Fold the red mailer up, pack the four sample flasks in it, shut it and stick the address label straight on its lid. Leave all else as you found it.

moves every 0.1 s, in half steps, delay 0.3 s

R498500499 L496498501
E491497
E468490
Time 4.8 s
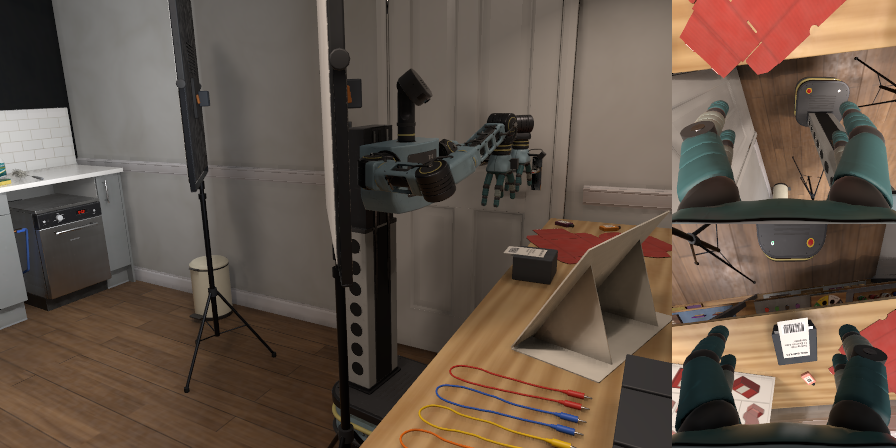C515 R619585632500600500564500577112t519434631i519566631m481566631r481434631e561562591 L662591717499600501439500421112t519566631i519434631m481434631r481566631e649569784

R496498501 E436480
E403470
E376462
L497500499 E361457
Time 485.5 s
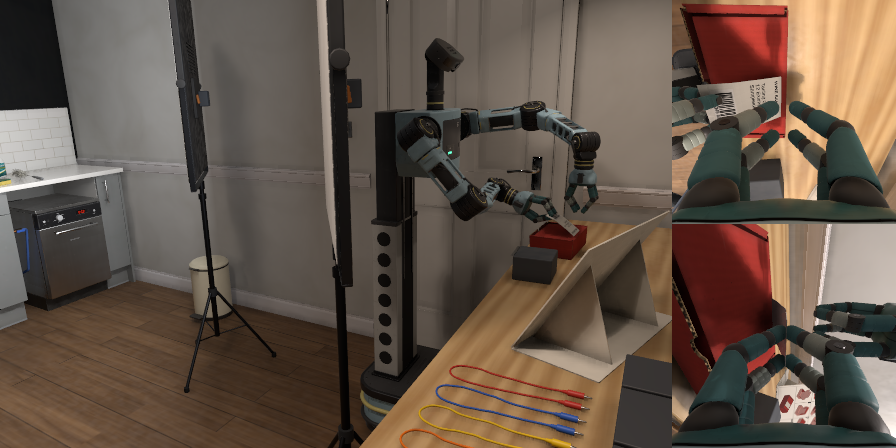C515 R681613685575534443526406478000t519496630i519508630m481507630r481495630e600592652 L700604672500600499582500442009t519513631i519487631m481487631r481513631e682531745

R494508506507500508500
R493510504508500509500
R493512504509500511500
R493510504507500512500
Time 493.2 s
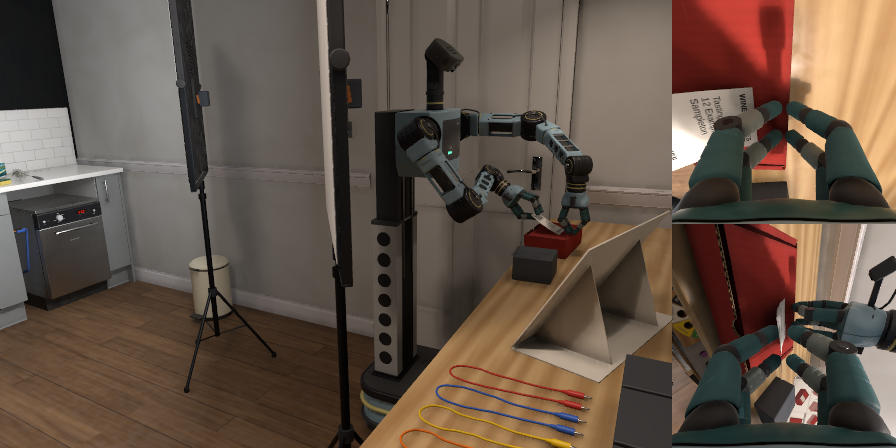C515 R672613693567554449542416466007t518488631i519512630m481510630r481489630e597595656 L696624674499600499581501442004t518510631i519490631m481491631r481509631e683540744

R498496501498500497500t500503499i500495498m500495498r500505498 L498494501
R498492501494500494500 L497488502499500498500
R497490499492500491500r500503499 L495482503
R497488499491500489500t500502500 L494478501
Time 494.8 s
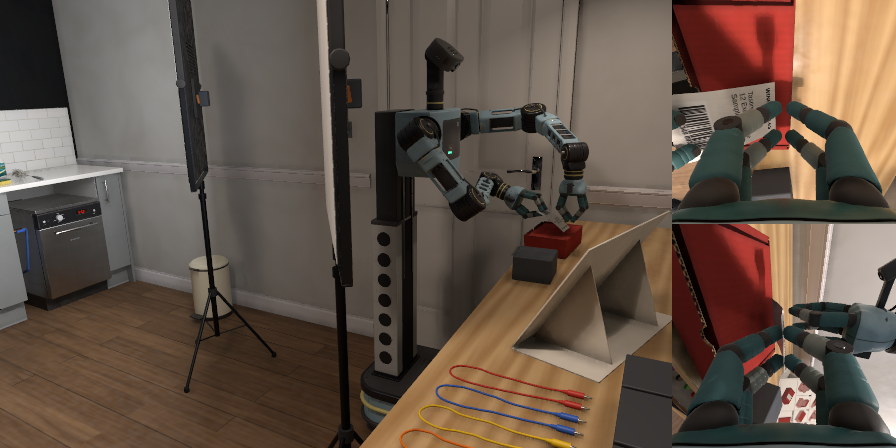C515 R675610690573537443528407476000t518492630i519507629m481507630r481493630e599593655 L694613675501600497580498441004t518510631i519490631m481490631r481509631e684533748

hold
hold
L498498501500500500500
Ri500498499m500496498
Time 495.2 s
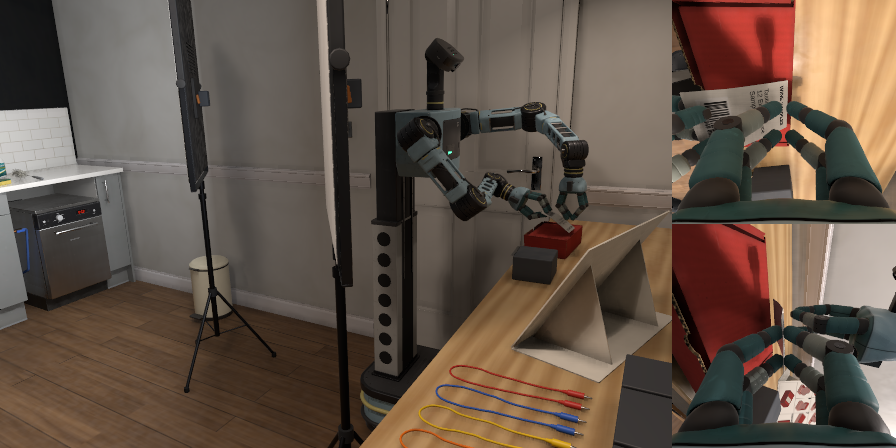C515 R678610688573537443528407476000t518492630i519507629m481507630r481493630e600592654 L694611675501600497580497441004t518510631i519490631m481490631r481509631e684532748

hold
hold
R497504499 L497502502
R497510499 L497506502
R496514500 L497510502
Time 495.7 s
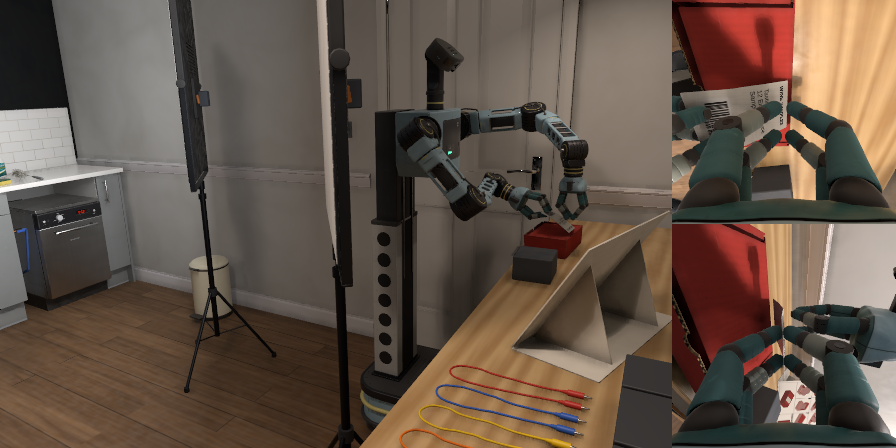C515 R678610688573537443528407476000t518492630i519507629m481506630r481493630e600592654 L694611675501600497580497441004t518510631i519490631m481490631r481509631e684532749

R496516500 L495512503
R495514503501500502500 L494514501
R493514504505500504500 L493516504
R491514505507500508500 L493516504
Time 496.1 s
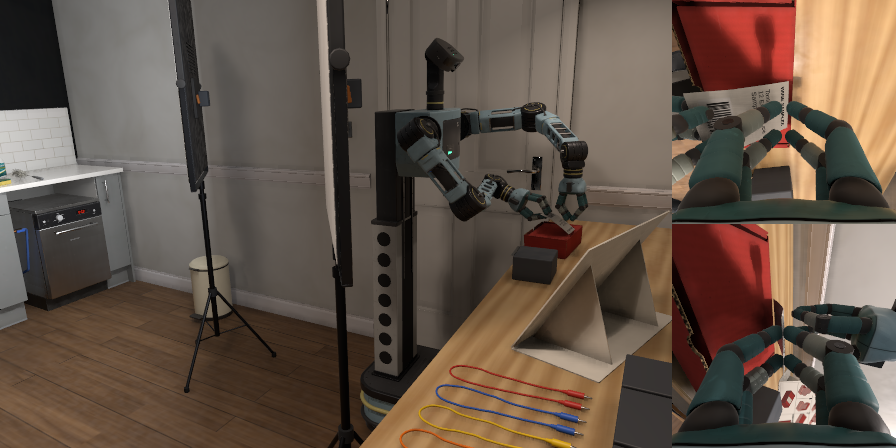C515 R678612687573537443528407476000t518492630i519507629m481506630r481493630e599593654 L694612675501600497580497441004t518510631i519490631m481490631r481509631e684532749

R491514505507500508500 L493516504
R491512505508500509500 L493518504
R491512505508500509500 L493518504
R493512504508500509500 L493516504
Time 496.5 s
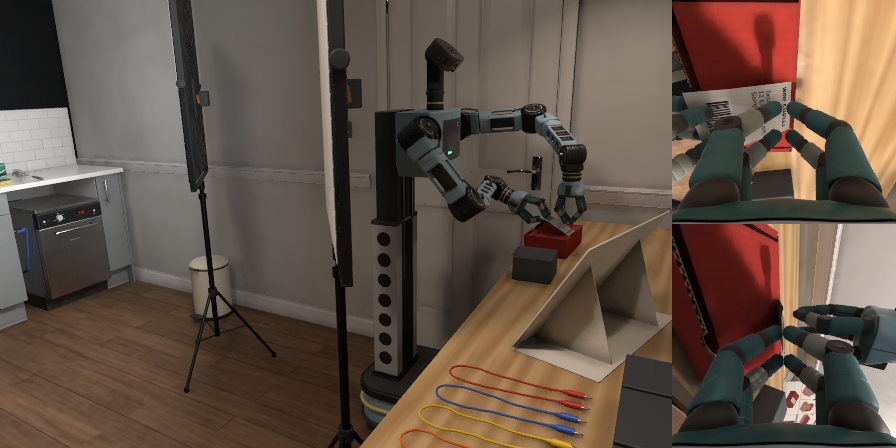C515 R677614688572541444531409474000t518492630i519507629m481506630r481493630e598593654 L693615676501600497580497441004t518510631i519490631m481490631r481509631e684534749

R493512504508500509500 L493514504
R495512503507500508500m500496498 L495512503
R497508502504500507500r500502499 L494510501
R498504501503500505500
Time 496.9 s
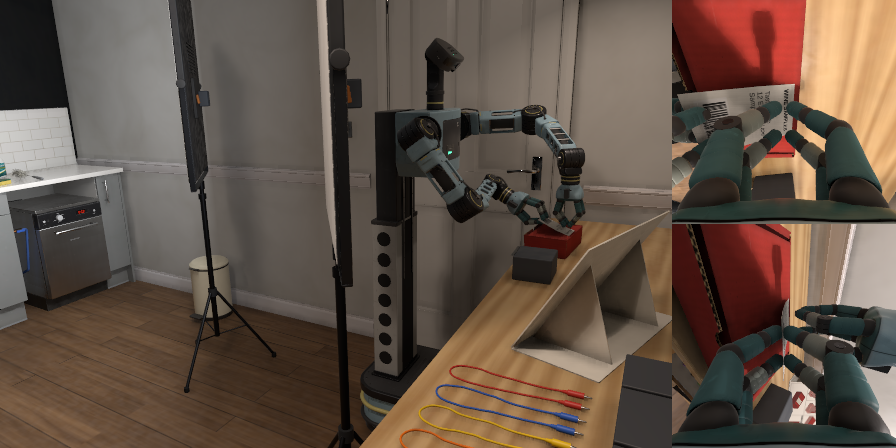C515 R676617689569548446536412469000t518492630i519507629m481506630r481492630e597594655 L692618676501600497580497441004t518510631i519490631m481490631r481509631e684535749

L496502500
hold
hold
L498504501
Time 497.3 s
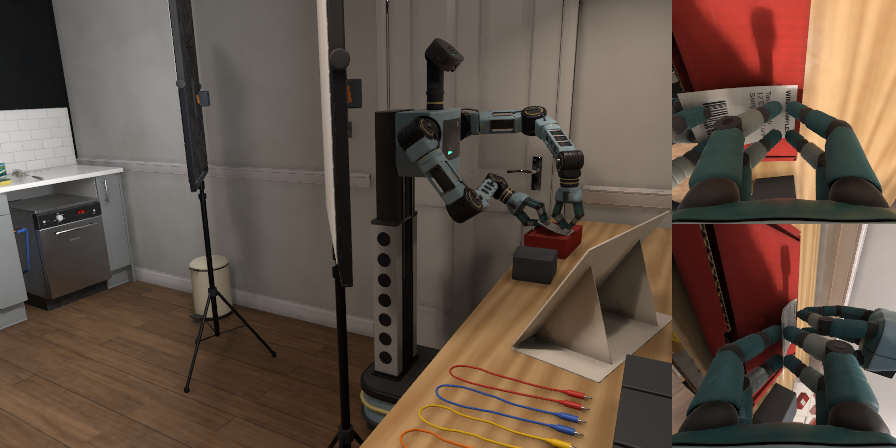C515 R676618689568551447539414467000t518492630i519507629m481506629r481492630e597595655 L692620677501600497580497441004t518510631i519490631m481490631r481509631e684536748

L498508501
L498512501
L500514500
Ri500498499 L500514500
L498514501
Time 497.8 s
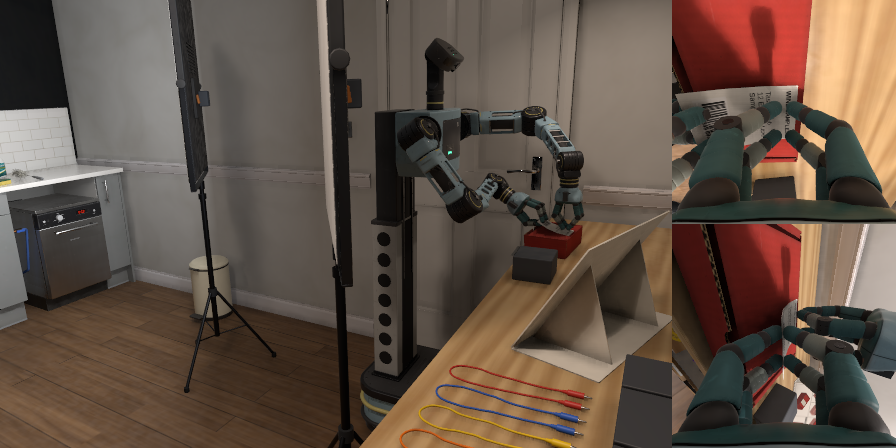C515 R676618689568551447539414467000t518492630i519507629m481506629r481492630e597595655 L692621677501600497580497441004t518510631i519490631m481490631r481509631e684536748

hold
hold
hold
hold
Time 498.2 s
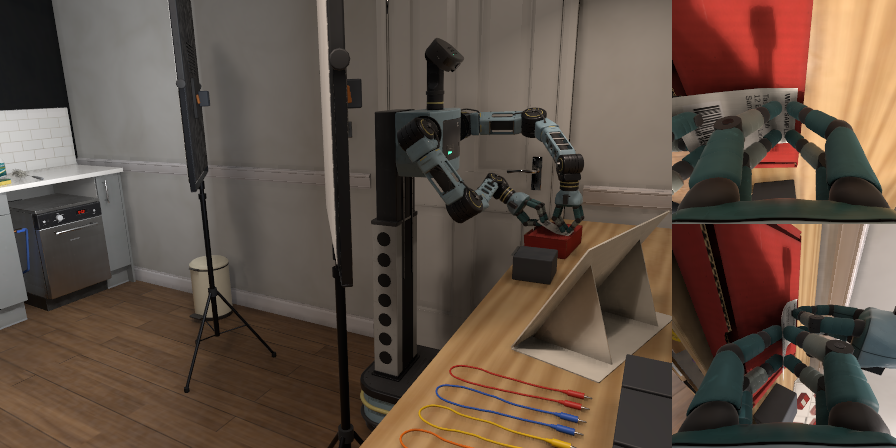C515 R676618689568551447539414467000t518492630i519506629m481506629r481492630e597595655 L692623677501600497580497440004t518510631i519490631m481490631r481509631e684538748

L499504498
L499508498
L497510499m500500499
L497512499
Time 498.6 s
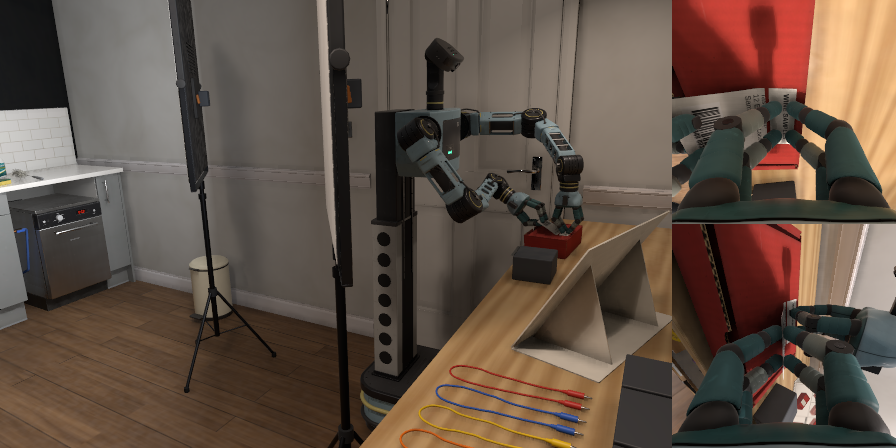C515 R676618689568551447539414467000t518492630i519506629m481506629r481492630e597595655 L692624677501600497580497440004t518510631i519490631m481490631r481509631e684538748

L497514499
Lm500501500
L498514501501500502500t500499500i500503499m500503499r500497499
Lt500496498i500508497m500508497r500492497
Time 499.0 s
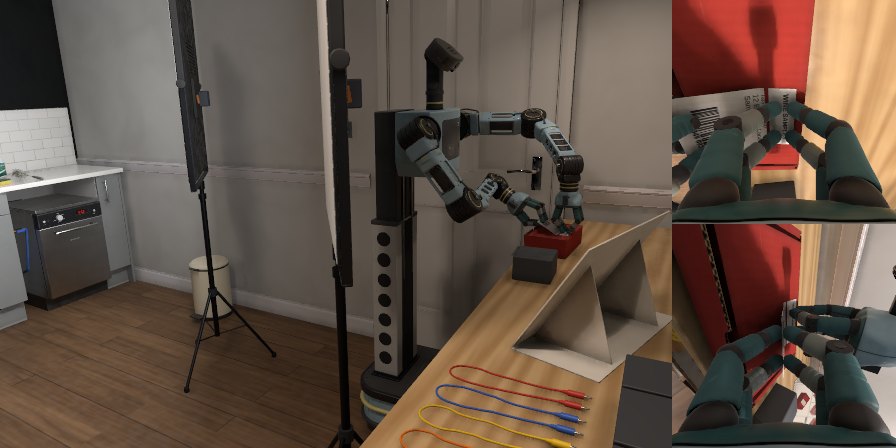C515 R676618689568551447539414467000t518492630i519506629m481506629r481492630e597595655 L692624677502600497580497441004t518510631i519490631m481490631r481509631e684538747

Lt500494498i500511496m500510496r500490496
L497514502t500495498
Lr500492497
L495514503r500493497
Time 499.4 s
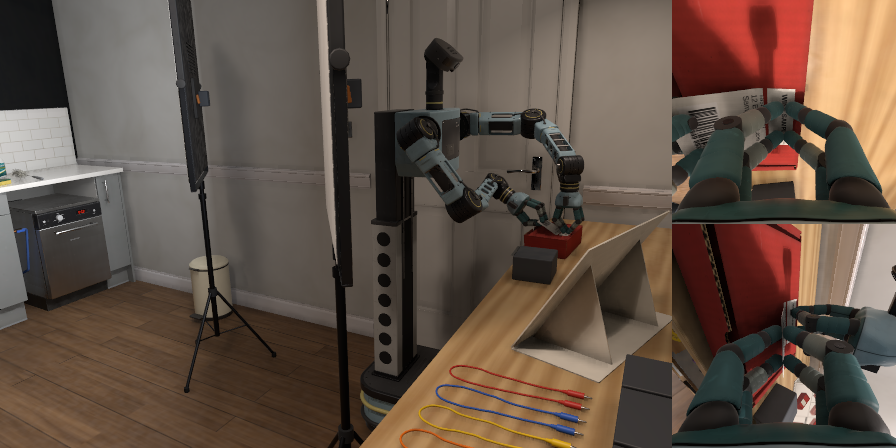C515 R676618689568551447539414467000t519492630i519506629m481506629r481492630e597595655 L692624676501600497581497441000t518508629i519494629m481493629r481506629e684539747

Li500505497
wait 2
Li500506497
Lt500496499m500507497r500492497
hold
Lm500508497
hold
Rt500501500m500497499
Rt500501500i500499500m500499500r500501500
Rt500499500i500501500m500501500r500499500 L497516502
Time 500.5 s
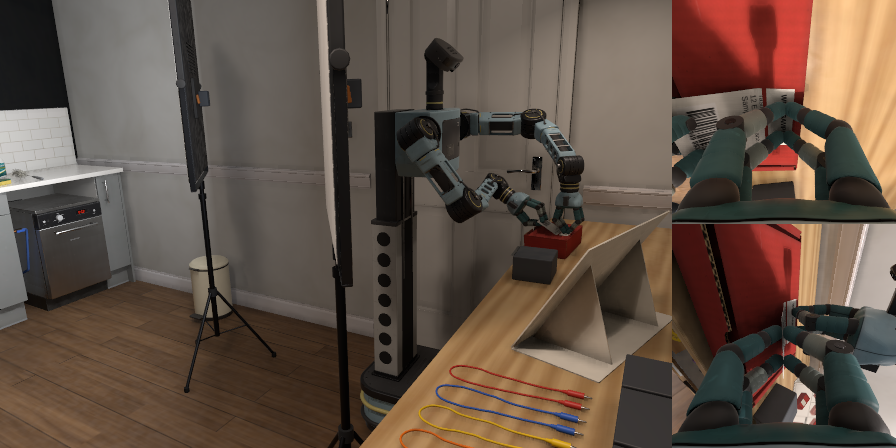C515 R676618689568551447539414467000t519492630i519506629m481506629r481492630e597595655 L692624676501600497580497441000t519507629i519495629m481494629r481506629e684539747

Rt500496500i500503500m500503500r500497500 Lm500507497
Ri500503500m500503500r500497500
Rt500498500i500501500
Lr500493497
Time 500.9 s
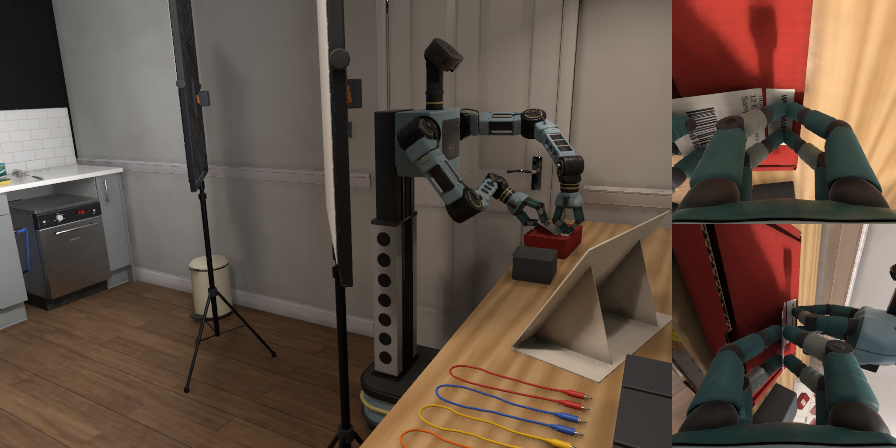C515 R676618689568551447539414467000t519491630i519507629m481507629r481491630e597595655 L692624676501600497580497441000t519507629i519495629m481494629r481505629e684539747

hold
hold
R498500501
R497500502
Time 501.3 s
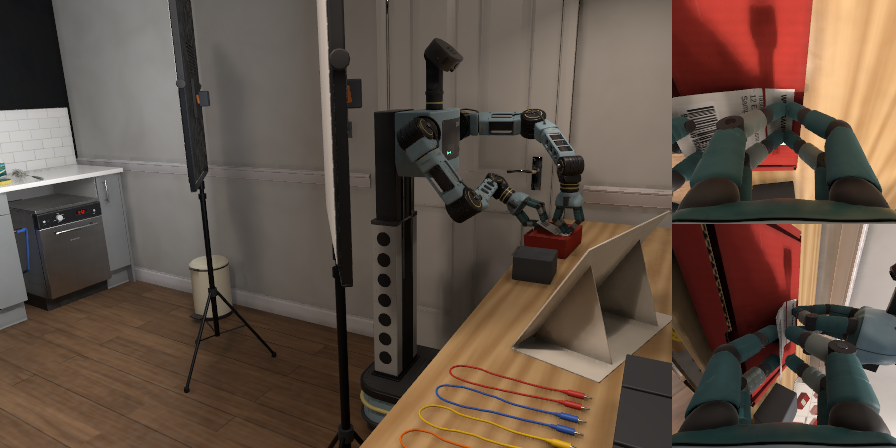C515 R676618689568551447539414467004t519488631i519509629m481509630r481489631e597595655 L692624676501600497580497441000t519507629i519495629m481493629r481505629e684539747

R495500503r500499499
R495498503 Lr500492497
R493498504t500501499r500500499 Lm500508497
R491498505 Lt500496499i500507497
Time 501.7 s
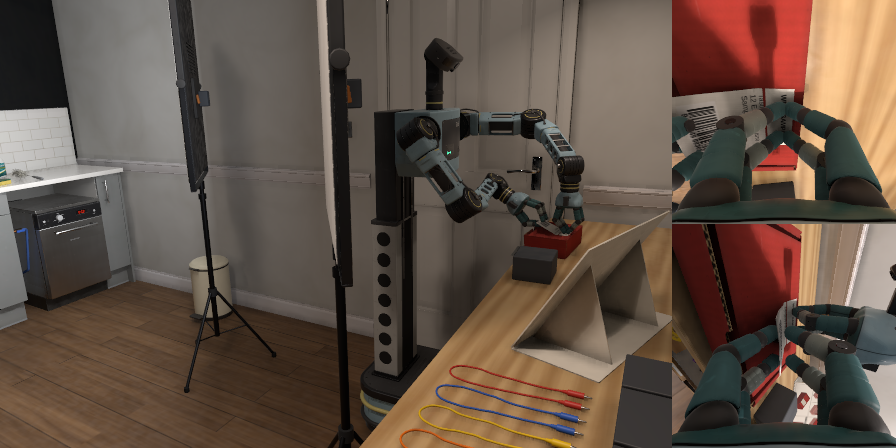C515 R676618689568551447539414467004t519488631i519508629m481509630r481488631e597595655 L692624676501600497580497441000t519507629i519495629m481493629r481505629e684539747

R490498506r500502499 L495514503
R490498506r500503499
R490498506 Lr500493497
Re506496499 Li500506497m500507497
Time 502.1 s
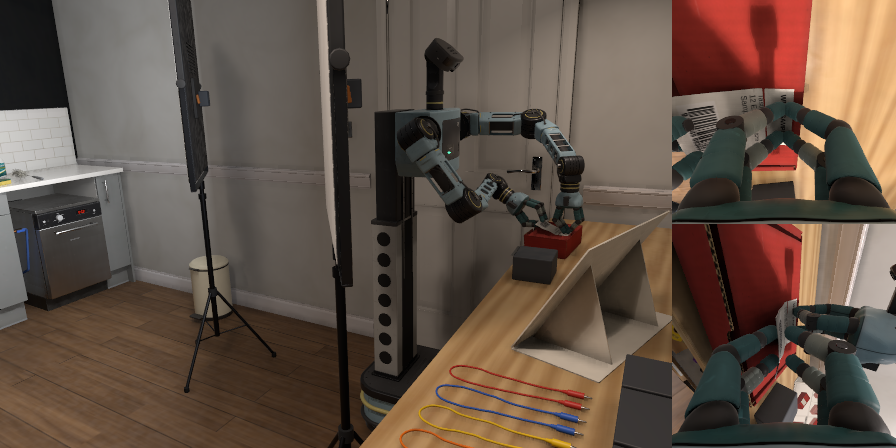C515 R675619690568551447539414467005t519487631i519508629m481509630r481486631e597595655 L692624676501600497580497441000t519507629i519495629m481493629r481505629e684539747

Rt500502499r500503499 Lt500497499r500494497
Li500505498
Rr500503499 Lr500494498
Li500506497r500494497
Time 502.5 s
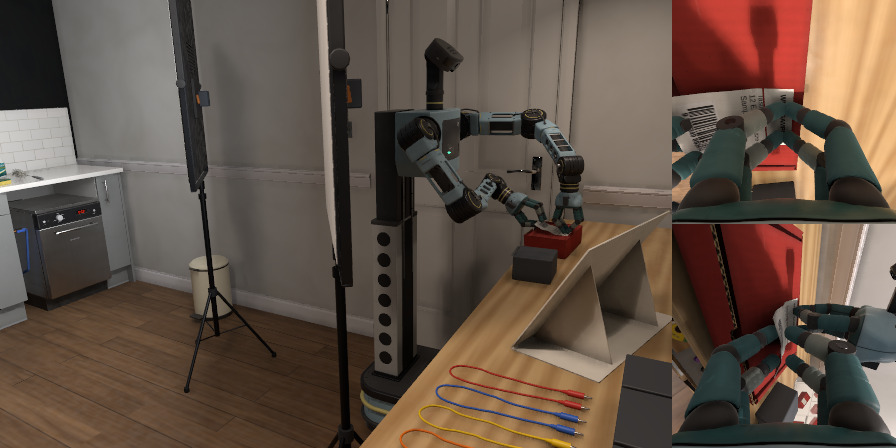C515 R675619690568551447539414467004t518488631i519508629m481509630r481487631e597595655 L692624676501600497580497441000t519507629i519495629m481493629r481505629e684539747

Li500507497m500508497r500493497
hold
Rt500500501r500503498 Lt500496499
Rt500499501
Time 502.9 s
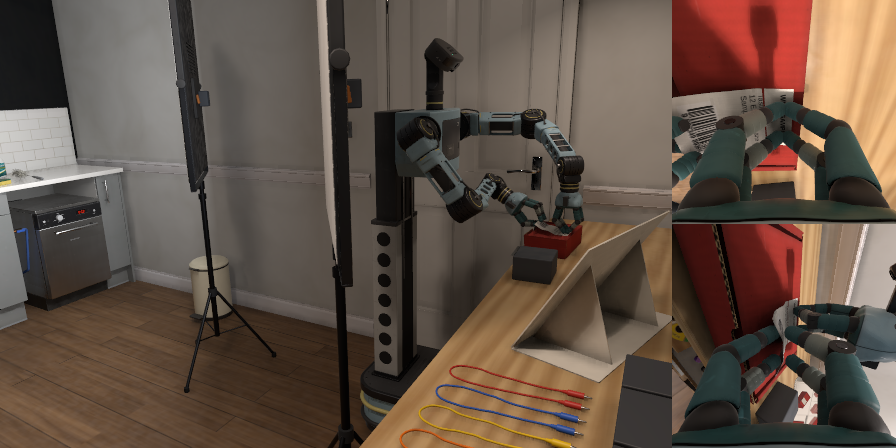C515 R674618690568551447539414467003t518489630i519508629m481509630r481488631e597594655 L692624676501600497580497441000t519507629i519495629m481493629r481505629e684539747

hold
R497498502 L498516501
R493498504r500501499
R491498505
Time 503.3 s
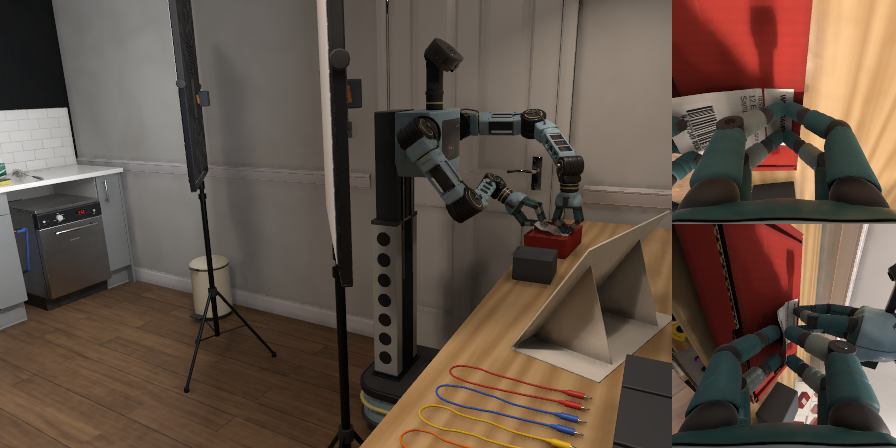C515 R674618690568551447539414467003t518489631i519508629m481509630r481489630e597594655 L692624676501600497580497441000t519507629i519495629m481493629r481505629e684539747

R490498506 Lt500497499
R488498507r500502499
R488498507r500502499 L497514502
R486498508r500502499
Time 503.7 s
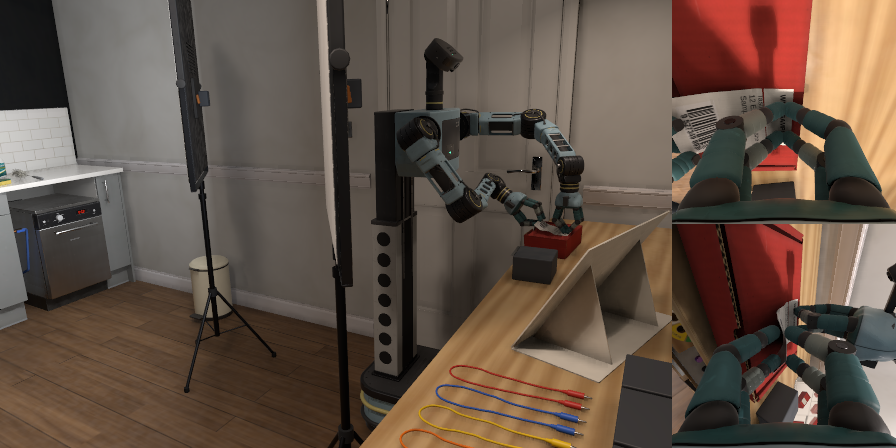C515 R674618691568551447539414467004t518488631i519508629m481509630r481488630e597595655 L692624676501600497580498441000t519506629i519495629m481493629r481505629e684539747

R484498509r500502499
R484498509
R486498508i500501500m500501500r500501499 L498514501
R491500505t500499500i500503501m500503501r500499500 Lt500496499
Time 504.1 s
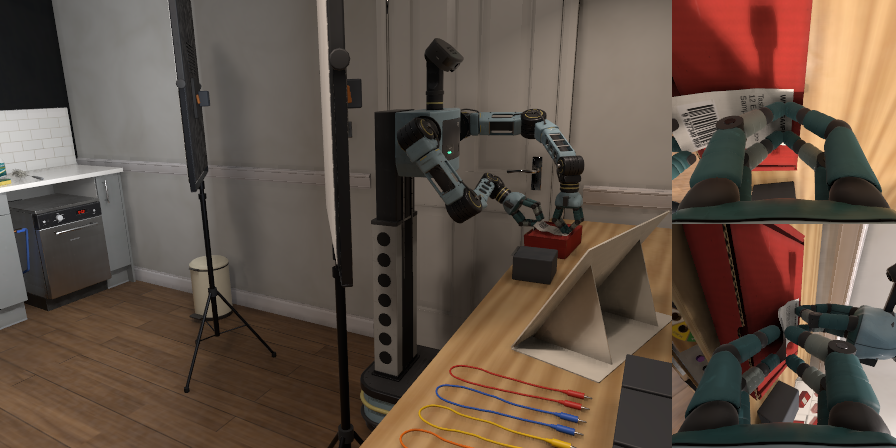C515 R673618692568551447539414467004t518488631i519508629m481509630r481487631e597595656 L692624676501600497580498441000t519506629i519495629m481493629r481505629e684539747

R493502504t500498500i500504502r500498501
Ri500504502m500503501 L498516501
hold
Ri500502501m500502501
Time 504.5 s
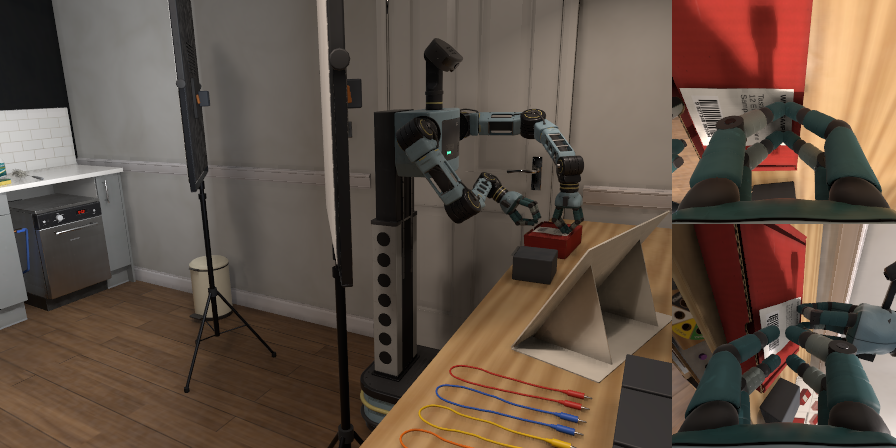C515 R670618693568551447539414467006t518488631i519510630m481511630r481488630e596595656 L692624676501600497580497441000t519507629i519495629m481493629r481505629e684539747

Rr500499500 Lt500497499
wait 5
R502500499 Lt500496499
hold
hold
hold
R486490492 L498514501
R472482484 L497510502t500497499
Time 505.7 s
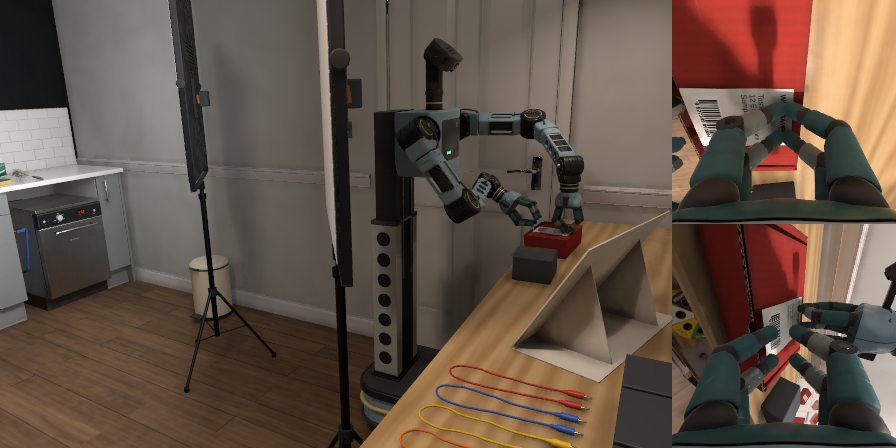C515 R670618693568551447539414467010t518486631i519513631m481514631r481486631e596596657 L692624676501600497580497441000t519507629i519495629m481493629r481505629e684539747

R456476472 L495508503
R448474463500498500500 L494504506
R441472451500492500500 L494500506
R438474441500488500500e456490417 L492496507i500506497m500507497
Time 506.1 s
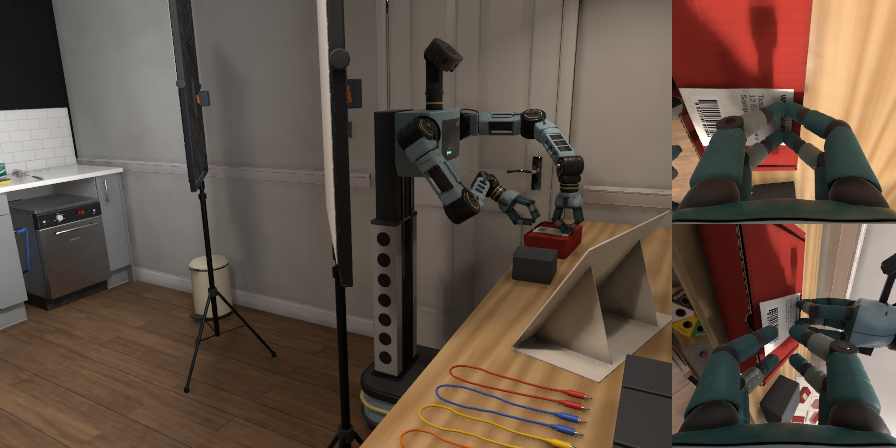C515 R667616691568551447540414467010t518486631i519513631m481514631r481486631e594596654 L692624676501600497580497441000t519507629i519495629m481493629r481505629e684539747

R434478434497486499500e449482407 L492492507r500493497
R434482430497486499500e440474403 L494488506i500506498
R436488429497486499500e430468407 L495486503t500497499i500505498m500506497r500494497
R499500503500500500500e502500503 L498498501m500506498r500494498
